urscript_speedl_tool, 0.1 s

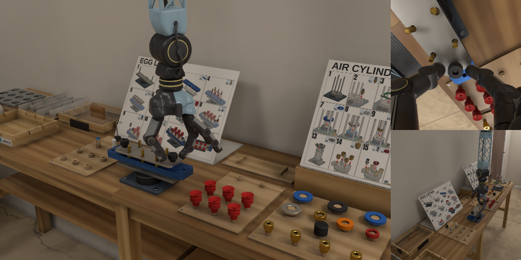R -63 486 1083, 0 100 0, 94 0 35, 33, tips 0 -30 176, 30 116 163, 0 26 178, -30 117 163. Base. Camera 1381, 0 36 93, 100 1 0

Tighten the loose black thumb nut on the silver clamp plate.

speedl(in_tool([0.007, 0.003, -0.004, 0.00, 0.00, -0.39]), a=5)
rq_move(201)
set_thumb([0.000, 0.000, 0.000])
set_index([0.000, 0.000, 0.000])
set_middle([0.000, 0.000, 0.000])
set_ring([0.000, 0.000, 0.000])
set_base([0.000, 0.000, 0.00])
